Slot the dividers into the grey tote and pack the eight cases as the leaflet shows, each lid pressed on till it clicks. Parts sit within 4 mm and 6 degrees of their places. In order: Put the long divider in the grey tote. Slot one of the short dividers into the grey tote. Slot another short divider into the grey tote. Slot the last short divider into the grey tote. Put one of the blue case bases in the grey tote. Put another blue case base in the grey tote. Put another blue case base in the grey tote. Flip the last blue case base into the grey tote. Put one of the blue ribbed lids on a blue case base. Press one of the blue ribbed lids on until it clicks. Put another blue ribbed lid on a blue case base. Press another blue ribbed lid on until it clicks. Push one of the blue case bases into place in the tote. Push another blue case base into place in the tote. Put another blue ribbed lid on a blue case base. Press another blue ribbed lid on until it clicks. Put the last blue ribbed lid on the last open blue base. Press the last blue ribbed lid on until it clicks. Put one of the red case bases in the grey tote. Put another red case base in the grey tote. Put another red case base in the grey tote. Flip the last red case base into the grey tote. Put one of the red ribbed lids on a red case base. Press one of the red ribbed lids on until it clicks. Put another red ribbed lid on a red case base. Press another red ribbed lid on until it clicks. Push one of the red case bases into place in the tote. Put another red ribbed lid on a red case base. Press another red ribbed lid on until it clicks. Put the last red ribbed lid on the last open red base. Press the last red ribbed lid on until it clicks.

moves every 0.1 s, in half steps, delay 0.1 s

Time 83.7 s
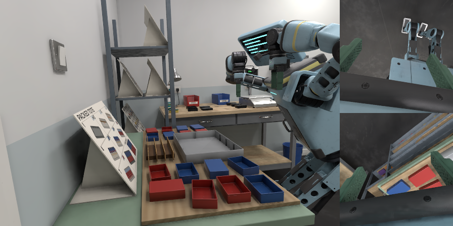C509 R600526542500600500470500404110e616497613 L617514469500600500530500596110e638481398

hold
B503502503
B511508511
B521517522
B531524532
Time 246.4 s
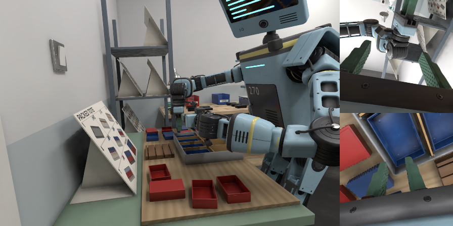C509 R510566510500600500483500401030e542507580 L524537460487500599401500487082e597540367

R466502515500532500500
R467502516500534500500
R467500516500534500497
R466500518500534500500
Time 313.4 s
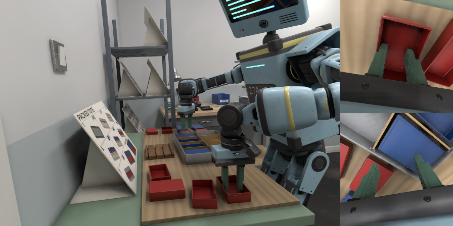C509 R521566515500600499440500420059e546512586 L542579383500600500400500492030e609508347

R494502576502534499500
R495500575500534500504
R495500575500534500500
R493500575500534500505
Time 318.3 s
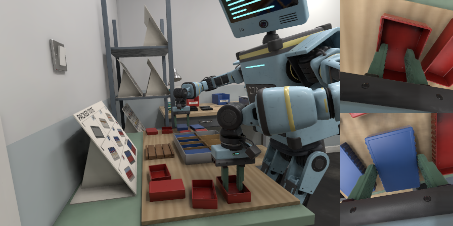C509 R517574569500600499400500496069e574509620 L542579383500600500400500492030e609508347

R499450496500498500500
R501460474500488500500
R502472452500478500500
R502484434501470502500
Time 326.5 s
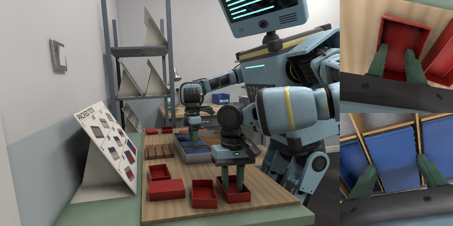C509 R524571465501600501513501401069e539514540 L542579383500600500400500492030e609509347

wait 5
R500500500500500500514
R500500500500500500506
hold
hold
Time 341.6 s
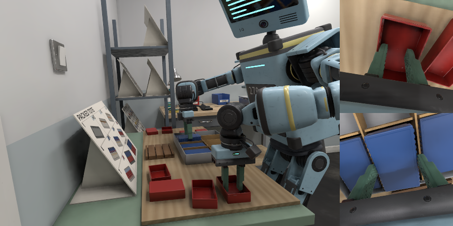C509 R520569486505600494512494401069e539514563 L542579383500600500400500492030e608508347

R498504501
R498502501
hold
hold
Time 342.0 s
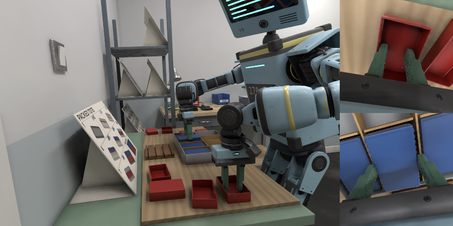C509 R520570486505600494512494401069e539515563 L542579383500600500400500492030e608508347

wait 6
R499500498
hold
R500502497500498500500
hold
hold
R500502500501498502500
R502502499502498503500
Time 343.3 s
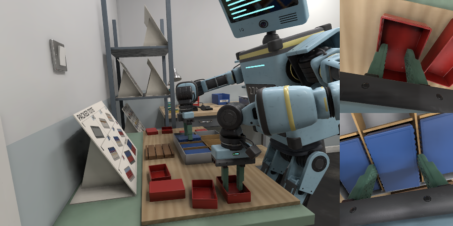C509 R520570485505600494513494401069e539515562 L542579383500600500400500492030e608508347

R502500499502500503500
R502500499502500503500
R500502500502500503500
R500502500504500502500
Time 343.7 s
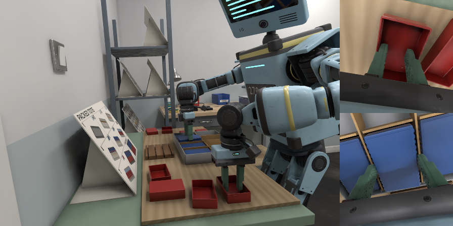C509 R520570485503600496514496401069e539514562 L542579383500600500400500492030e608508347

R502502499505500504500
R502502499505500504500
R500504500
R498504501501500502500
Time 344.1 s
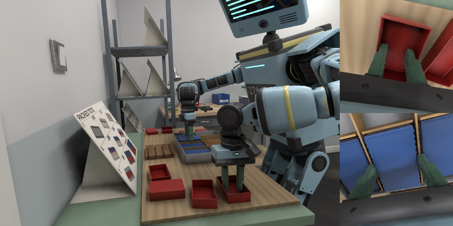C509 R521571485500600500514500401069e539514560 L542579383500600500400500492030e608508347

hold
hold
R501500502
hold
hold
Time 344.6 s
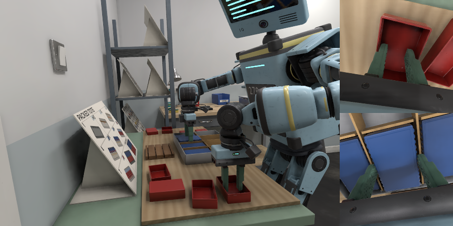C509 R520571485499600500514500401069e539514560 L542579383500600500400500492030e608508347

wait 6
R500500500500500500514
R500500500500500500506
hold
hold
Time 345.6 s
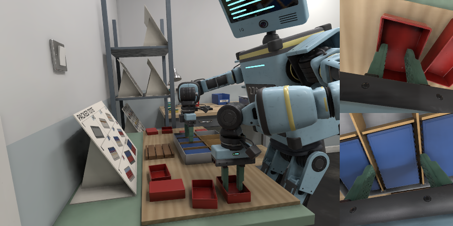C509 R520571485499600500514500401075e539514560 L542579383500600500400500492030e608508347

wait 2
R500500500500500500491
R499500498500500500473
hold
R500500500500500500483
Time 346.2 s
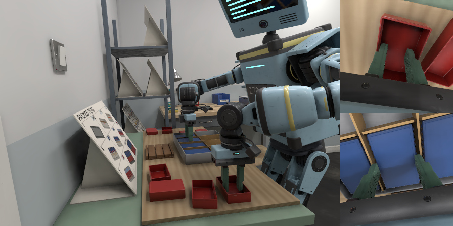C509 R520571485499600500514500401048e539514560 L542579383500600500400500492030e608508347

hold
R500504500
R500508500
R502510499
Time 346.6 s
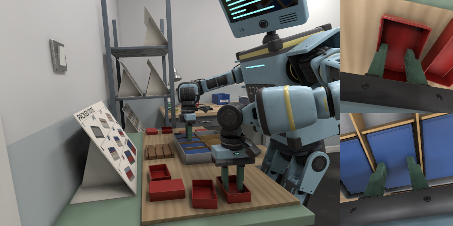C509 R520571485499600500514500401036e539514560 L542579383500600500400500492030e608508347

R500508500
R500508500
R500512500
R500514500500500497500
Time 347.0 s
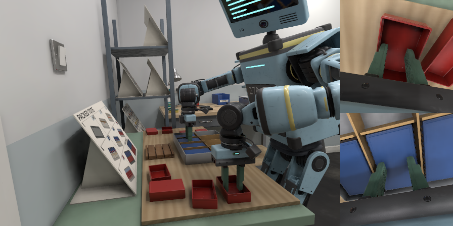C509 R520572485499600500514500401036e539515560 L542579383500600500400500492030e608507347

R502514499
R502516499
R502520499
R502522499
hold
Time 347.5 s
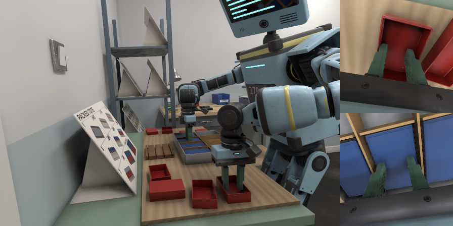C509 R520573485500600500514500401036e539515560 L542579383500600500400500492030e608508347

hold
R502524499
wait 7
R501516502
R501508502500500500503
R501492502
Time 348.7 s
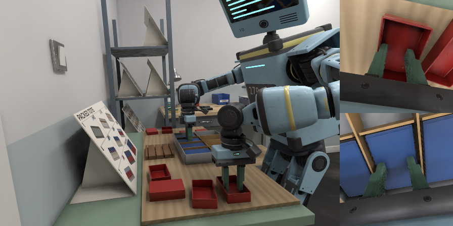C509 R520573485500600500514500401036e539515560 L542580383500600500400500492030e608508347

R501476502499502498494
R501456502496506495500
R502452506493508490500
R501464512488514484500
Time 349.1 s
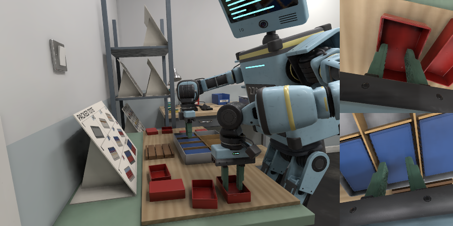C509 R521567485502600498511498401031e539513561 L542579383500600500400500492030e608507347

R501478514485518479500
R502486516482520476500
R503486518482520476500
R503488518482520476500
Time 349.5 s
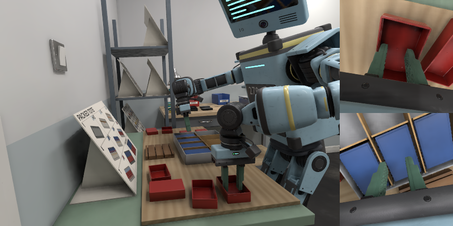C509 R521561489517597485496485401031e540513567 L542579383500600500400500492030e608507347

R502488516484520477500
R502488516484520477500
R502486516482522476500
R500486517482520476500
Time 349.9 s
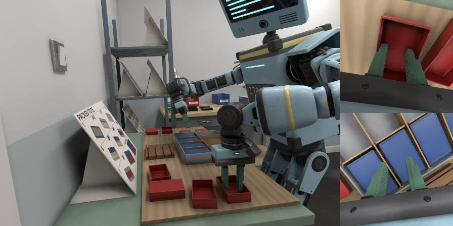C509 R522558492530590469478475406031e543516575 L542579383500600500400500492030e608507347

R500486517484520477500
R499486516484520477500
R499484516481520477500
R499484516481520477500
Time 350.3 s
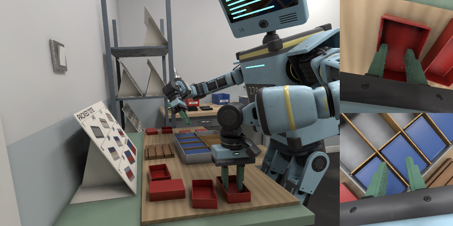C509 R522555496538579452459469415031e546520582 L542579383500600500400500492030e608507347

R497486517484520477500
R497486517484520477500
R497484517482520476500
R497484517482520476500
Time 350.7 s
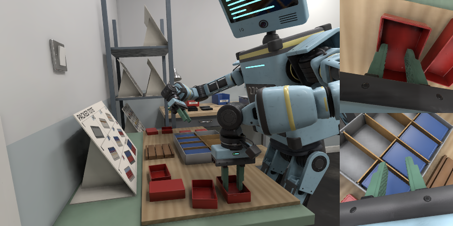C509 R521551500542565436441466427031e551523588 L542579383500600500400500492030e608507347

R497484517484520477500
R497484517484520477500
R497484517482520476500
R497484517482520476500
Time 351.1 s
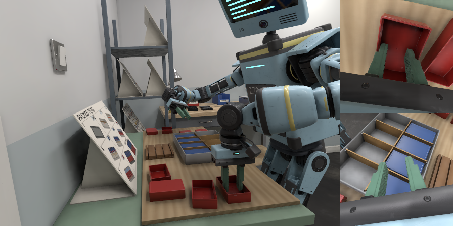C509 R521547503541548422425470442031e556527594 L542579383500600500400500492030e608507347

R496482518482520479500
R496482518482520479500
R496482518482520476500
R494482519482520476500
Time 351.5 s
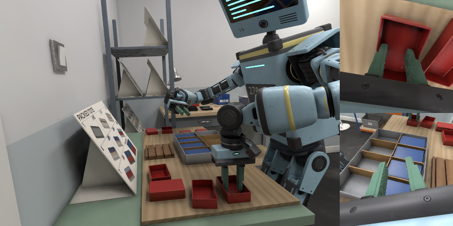C509 R520543507535530411412477458031e563530600 L542579383500600500400500492030e608507347

R491482519484520477500
R491484519484520477500
R491484519482520479500
R495484516482520479500
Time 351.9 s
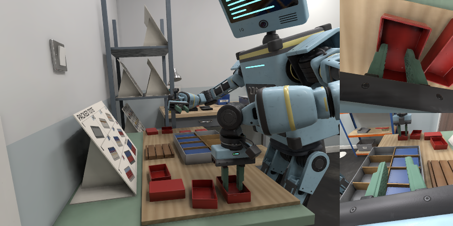C509 R518540511524513404404489474031e569533604 L542579383500600500400500492030e608507347

R497486517486516481500
R497492512489512485500
R496496508494508492500
R497498502498504497500
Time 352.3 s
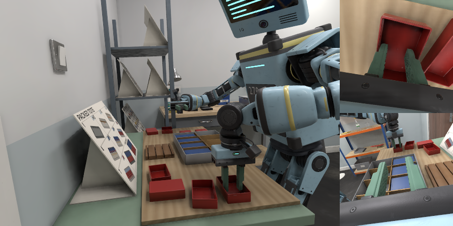C509 R517537515513501401401500487031e576535608 L542579383500600500400500492030e608508347

hold
hold
L500500500500500500514
hold
hold
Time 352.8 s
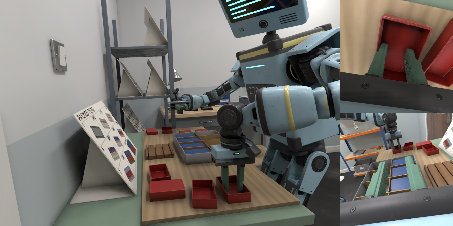C509 R517537515513500401401500487031e576535608 L542579383500600500400500492036e608507347

hold
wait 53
L500492500
L500480500
L500468500
